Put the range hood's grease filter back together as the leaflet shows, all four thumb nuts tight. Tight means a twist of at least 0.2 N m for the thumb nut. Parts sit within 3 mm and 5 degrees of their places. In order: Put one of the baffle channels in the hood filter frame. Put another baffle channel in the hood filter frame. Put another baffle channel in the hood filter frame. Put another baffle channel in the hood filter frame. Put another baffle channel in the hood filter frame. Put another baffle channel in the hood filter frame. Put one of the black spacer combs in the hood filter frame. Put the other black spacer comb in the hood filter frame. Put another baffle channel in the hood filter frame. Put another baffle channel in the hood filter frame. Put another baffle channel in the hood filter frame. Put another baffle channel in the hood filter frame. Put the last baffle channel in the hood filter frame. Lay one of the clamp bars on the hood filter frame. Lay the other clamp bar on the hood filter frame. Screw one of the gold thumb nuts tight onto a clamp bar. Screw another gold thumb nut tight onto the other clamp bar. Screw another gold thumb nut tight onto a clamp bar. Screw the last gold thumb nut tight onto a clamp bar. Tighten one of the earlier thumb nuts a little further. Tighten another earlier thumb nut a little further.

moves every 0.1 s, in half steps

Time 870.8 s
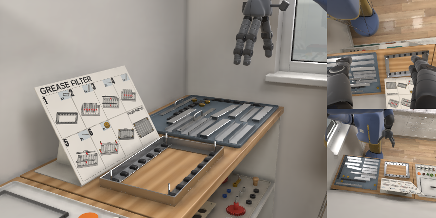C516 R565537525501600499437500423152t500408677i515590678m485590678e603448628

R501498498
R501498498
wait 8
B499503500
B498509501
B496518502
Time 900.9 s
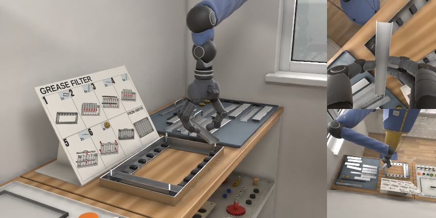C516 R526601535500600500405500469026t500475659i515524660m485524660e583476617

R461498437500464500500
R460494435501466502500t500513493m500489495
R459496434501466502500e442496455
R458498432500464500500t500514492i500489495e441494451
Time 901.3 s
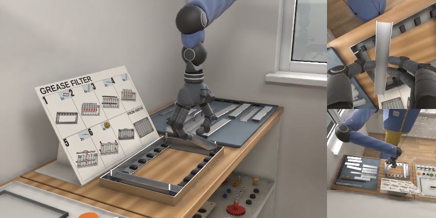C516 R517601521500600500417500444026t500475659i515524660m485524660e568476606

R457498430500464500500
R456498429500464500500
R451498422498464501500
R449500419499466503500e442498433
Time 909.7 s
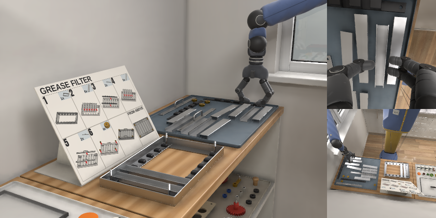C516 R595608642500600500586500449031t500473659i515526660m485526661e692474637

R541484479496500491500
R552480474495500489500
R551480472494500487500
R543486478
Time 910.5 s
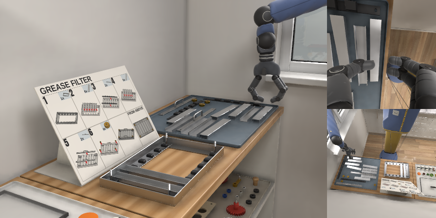C516 R609603636508600495586490450031t500473659i515526660m485526661e700475635

hold
R502506496t500492500i500507500m500508500e499514498
R504516495t500489505i500516511m500516511
R505522494t500486511i500514511
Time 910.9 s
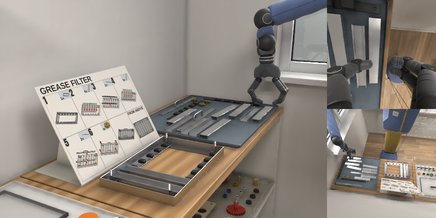C516 R609606636509599495586490450049t500464662i515536667m485536667e700477635

R503522493t500489510
R503524493t500492507i500503503m500503503
R504522495t500495503
R502518496t500499501
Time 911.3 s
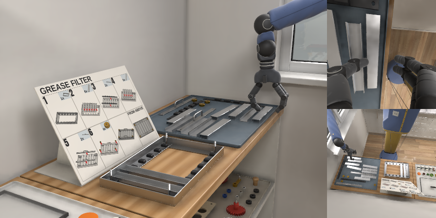C516 R610612635509599495586489450066t500454672i515542672m485542672e699479635

R502512496t500501499
R504506495t500501499
R510502493t500503498
R515502490t500502499
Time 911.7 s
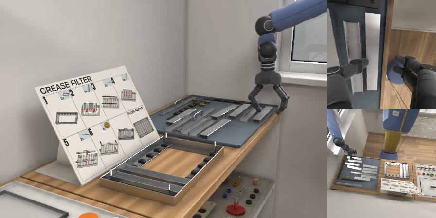C516 R611613634508600495586491450063t500456670i515542672m485542672e700479635

R516502489t500501499
R512500489
R509498492t500500501
R505494497t500500501
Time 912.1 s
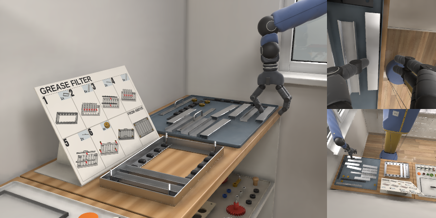C516 R613613633508600495586491450064t500456669i515542672m485542672e702480635

R502488499
R494480502501500502500t500500501
R486474505505500507500
R483476507506500508500
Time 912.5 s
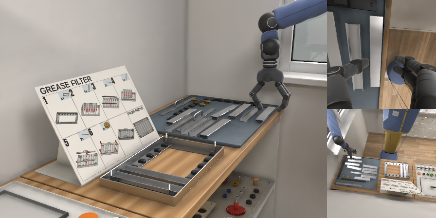C516 R611609635505600497586494450064t500456671i515542672m485542672e704479634

R480482506506500508500
R483488507506500508500
R489494505
R496496501502500503500
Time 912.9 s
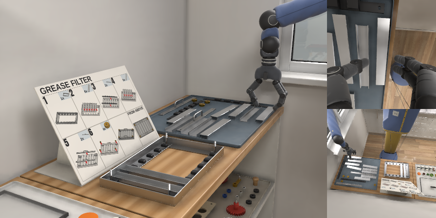C516 R607608636501600500586499450064t500456671i515542672m485542672e706479633

hold
hold
R482496505t500505495i500492488m500492488
R463496516t500512488i500488488m500488488e461494515
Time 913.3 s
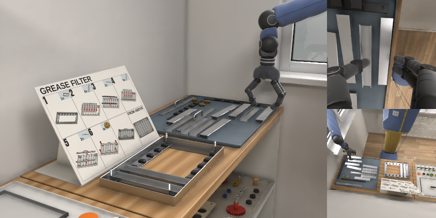C516 R604608638500600500586500450055t500459668i515537666m485537666e705479634

R453498520t500511489i500489490m500489490e451488514
R453498520500498500500t500507493i500491497m500491497
R463496516
R478496510t500502500
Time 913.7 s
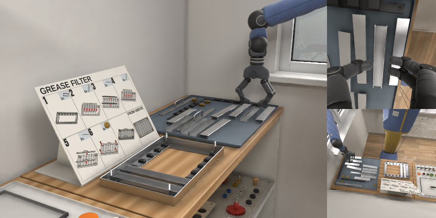C516 R596608642500600500587500450035t500469658i515526660m485526660e694477637

R490496502i500499500m500499500
Rt500502499i500497499m500497499
Rt500503500i500499500m500499500
Ri500500501m500501500
Ri500501500m500501500
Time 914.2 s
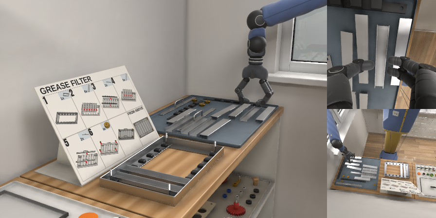C516 R595608643500600500587500450030t500472658i515525660m485524660e693477637

Ri500501500
R499504498t500498500i500503500m500502500
R499518498500502500500
R498528497i500502500
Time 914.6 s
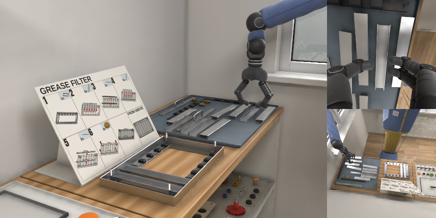C516 R594611643500600500586500450034t500471659i515527660m485527660e692478637

R499532496
R501528497
R501520497
R501510497
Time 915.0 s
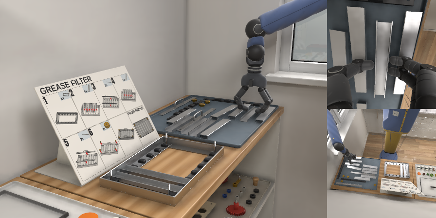C516 R594617643500600500586500450034t500471659i515528660m485527660e690480638

R501502497
hold
hold
hold
Rt500509500i500492500m500492500
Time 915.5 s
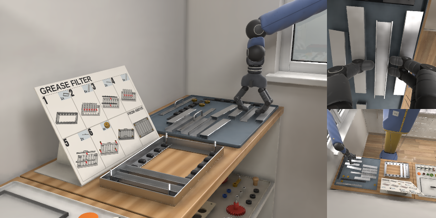C516 R594617643500600500586500450034t500471659i515528660m485527660e690480638

Rt500502500i500499500m500499500
Rt500506498i500496499m500496499
Rt500502499i500499499m500499499
R501484497t500502499m500498499
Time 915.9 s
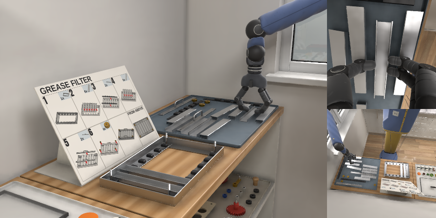C516 R594617643500600500586500450027t500475658i515525660m485525660e690480638

R501460497t500503499i500498499
R490440482500496500500i500497499m500497499
R474432459500490500500t500504498e488476501
R458442439500486500500t500504498i500496498m500497499
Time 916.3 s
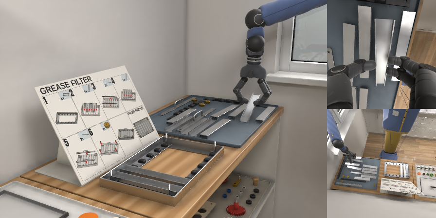C516 R592607639499600500588501453025t500476658i515525660m485522659e691477637

R445460424499482498500t500505498i500495498
R440482417499476498500i500494498m500497499
R436490415500474500500t500505498i500493498
R440494413500474500500t500506497i500492497m500497499e418490508
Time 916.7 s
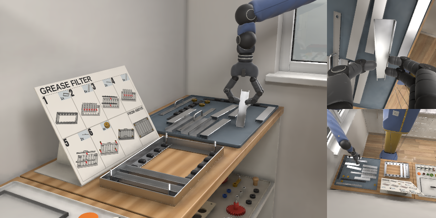C516 R578602622500600500595500468023t500477658i515525660m485519658e677475640

R441496412500472500500t500507497
R440496413500470500500i500491496m500498500
R440496413499468498500t500508497i500490496m500498500
R438496414498468501500t500508496i500489495m500498499e410494497
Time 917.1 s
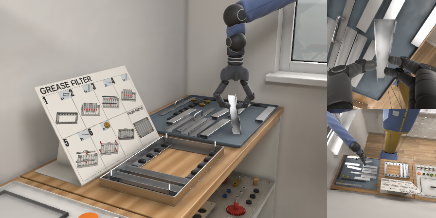C516 R563601601500600500600500494021t500477659i515525661m485517658e656474641

R438498414498468501500t500509496i500488495m500497499
R440496413500466500500
R441496414500466500500t500510495i500487494
R441496414498466501500t500511495i500486494m500498500e406500480
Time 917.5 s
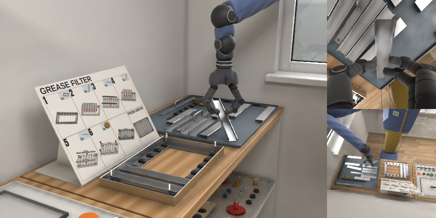C516 R550602582500600500598500520019t500478659i515526661m485514657e634473638

R441496414498466501500
R441496414498466501500t500512494i500484493m500497499
R440498413500466500500
R438498414500466500500t500506497i500493498m500496499e401500462
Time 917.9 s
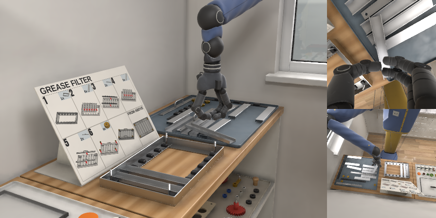C516 R536601564500600500590500544000t500489653i515511655m485512656e611473631

R442498416500468500500t500494505i500504505m500504504e411500462
R464496447498480501500e449500475
R490496482e492502496
hold
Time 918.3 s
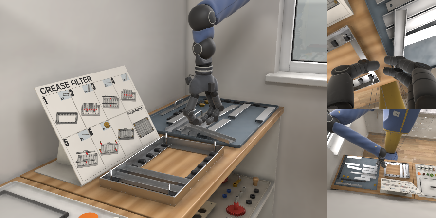C516 R529601555500600500583500555009t500483658i515515660m485515660e598472626

R504498499501500502500
Rt500499500
R498498497500500500500
hold
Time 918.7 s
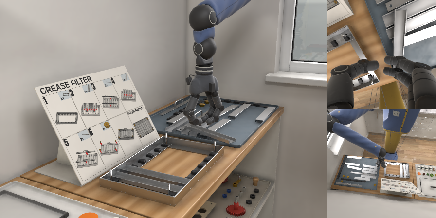C516 R529601555500600500583500555010t500483658i515516660m485516660e598472626

hold
R510502522500496500500t500499500i500502500m500502500
R517508546500490500500t500490500i500510500m500510500
R520510561500488500500
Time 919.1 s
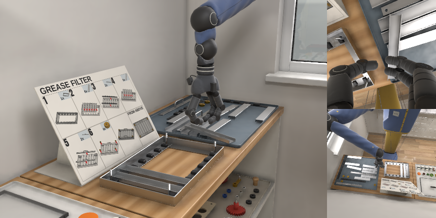C516 R532603562500600500581500559020t500478659i515521660m485521660e602472628

R519510560500486500500
R515508546501490502500
R510506529501494502500
R505500511
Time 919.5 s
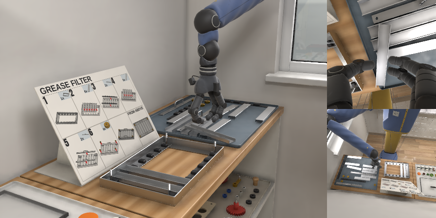C516 R535605572499600500576501565030t500472658i515525660m485526660e611473632

R503498501502500499500
hold
R501498497
R502500499t500498500i500502500m500502500
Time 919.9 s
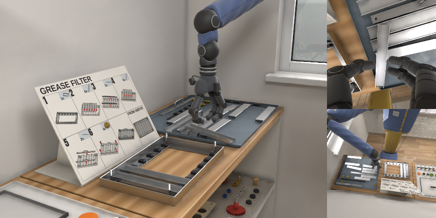C516 R535605572500600500577500564031t500472658i515526660m485526660e611473632

R500512500e501504502
R498524501500502500500
R499530498
R501532497
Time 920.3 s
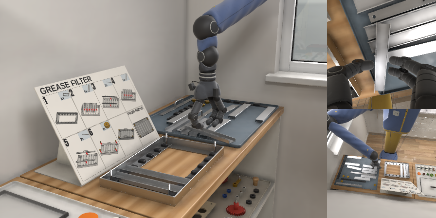C516 R535611572500600500577500564034t500471658i515527660m485527660e610476631

R501524497
R501516497
hold
hold
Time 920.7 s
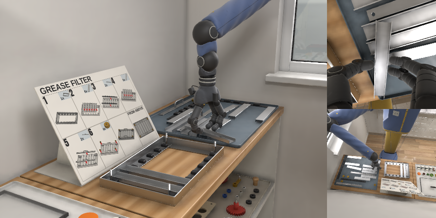C516 R534615572500600500577500564034t500471658i515527660m485527660e610479631

hold
R501498497
Rt500506500i500496500m500496500
Rt500512500i500489500m500489500
Rt500504499i500497499m500497499
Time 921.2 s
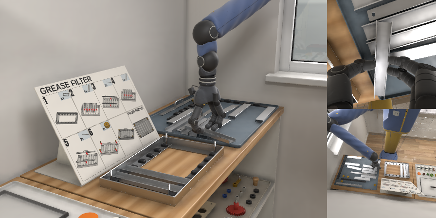C516 R534614572500600500577500564027t500475660i515524661m485524661e610479631

Rt500503498i500498498m500498498
Rt500502497i500500498m500500498
R501500497t500504498i500498499m500498499
R501496497
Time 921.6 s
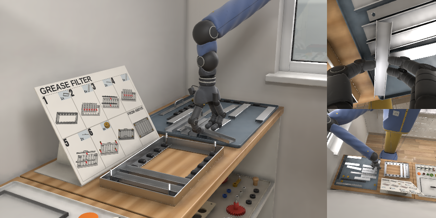C516 R534614572500600500577500564026t500475658i515524659m485524659e610479631

R501474494
R498452490500498500500
R481444465500494500500t500505498i500496499m500496499
R462448439500492500500i500495499m500495499e448472478
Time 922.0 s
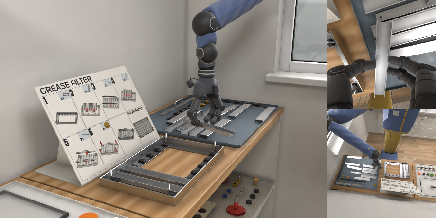C516 R533607569500600500576501565026t500476658i515524660m485524660e608474631

R450462420502488499500t500506497i500495498m500495498e422478464
R448480414502486499500t500507497i500494498m500494498e419494461
R445488409500486500500e415498454
R447494413500486500500t500508496i500493497m500493497
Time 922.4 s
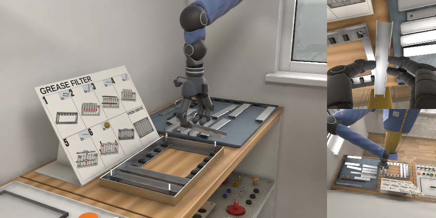C516 R521602551500600500569500572026t500476659i515524660m485524660e590471621

R446496411500484500500
R447500410500484500500
R446496411498484501500t500510496i500492497m500492497
R447496410498484501500e429506440
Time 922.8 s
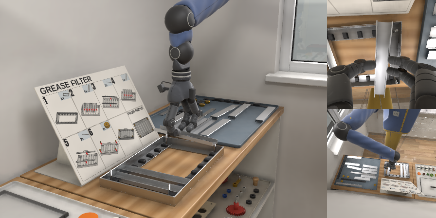C516 R508601530500600500559500581026t500476659i515524660m485524660e571473608

R449498412500484500500t500511494i500491496m500491496e427502436
R449500412500486500500e431508431
R446502415499488503500e438508436
R453512418499490503500t500512493i500489495m500489495
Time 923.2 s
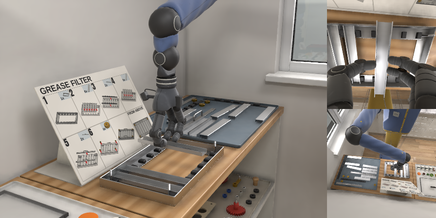C516 R496602511500600500550500587026t500476659i515524660m485524660e555474593

R459512434501494502500
R474528448500496500500t500513492
R486526473
R496524491
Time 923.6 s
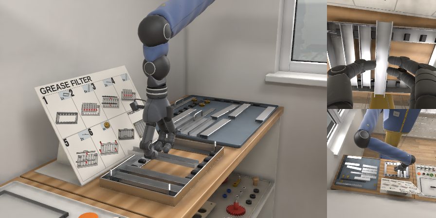C516 R491607502500600500548500588026t500476659i515524660m485524660e547478583

R501514497
hold
hold
hold
R502498496
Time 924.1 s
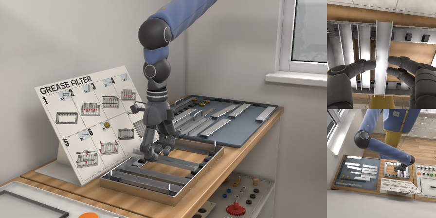C516 R490610502500600500548500588026t500476659i515524660m485524660e547479583

R504498495
R504500492
R506502491
R505506494
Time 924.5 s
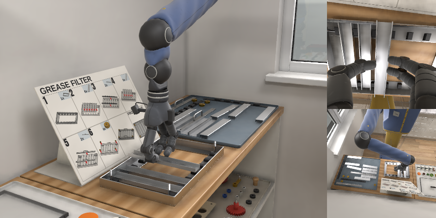C516 R491610501500600500548500588026t500476659i515524660m485524660e547480583

R502506496
R501508497
R501508497
R501508497
